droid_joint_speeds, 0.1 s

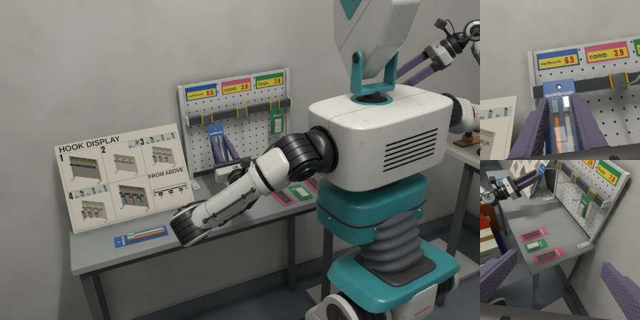R joints -37 70 96 125 -50 96 -15, 288 -336 397, 53 58 -63, 76 -65 3, 128. L joints 32 53 -71 114 -76 -63 -61, 558 209 226, 92 -10 38, -11 -99 0, 34. Torso joints 304. Base. Camera -649 733 804, 80 -40 -45, -47 -88 -6

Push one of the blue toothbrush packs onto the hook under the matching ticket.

[0.00, 0.00, 0.00, 0.00, 0.00, 0.00, 0.00, 0.00, 0.05, -0.10, 0.02, -0.18, -0.01, 0.08, 0.07, 0.78, 0.000, 0.000, 0.000, 0.00]
